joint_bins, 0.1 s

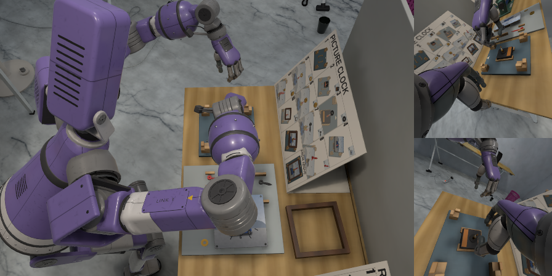R joints 150 29 -116 110 91 -37 36, 500 32 90, -7 6 -100, 66 76 0, 22, tips 16 21 106, 17 73 108, 6 44 74, -10 40 66. L joints 98 49 -45 86 95 -84 -40, 567 212 77, 0 0 -100, -32 95 0, 32, tips 15 -22 125, 21 -72 126, 4 -67 124, -12 -69 121. Torso joints 305. Base. Camera 241 -540 1043, 15 48 -86, 93 -36 -4

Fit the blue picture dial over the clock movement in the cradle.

128 128 128 128 128 128 128 59 128 128 128 128 128 128 128 128 128 128 128 128 128 128 128 128 128 128 128 156 128 136 127 126 119 126 129 131 115 129 134 113 128 128 128 128
